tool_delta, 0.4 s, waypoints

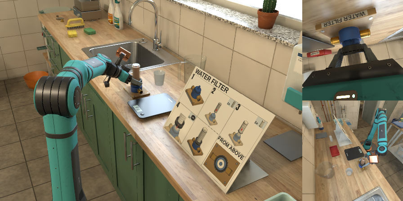R -72 706 1421, 73 57 38, -46 0 89, 58. Base. Camera 771, 0 50 87, 100 0 0

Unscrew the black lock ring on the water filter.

R499500498471500480490 B500500500
